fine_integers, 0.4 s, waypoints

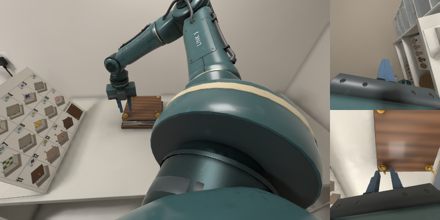R 442 -452 107, 0 0 -100, -78 -63 0, 28. L 429 251 202, 37 -1 -93, -1 -100 0, 0. Base. Head -64 40. Camera 66 -76 522, 33 -69 -64, -90 -43 0
44181,-45203,10712,-28321,13486,-20,2796,42862,25115,20241,30783,-70,5970,0,0,0,0,-11222,6989

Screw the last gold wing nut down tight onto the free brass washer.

30013,-50331,11914,-30342,8068,-11,2796,42837,25102,20262,30785,-71,5977,0,4,-1,1,-11212,6990
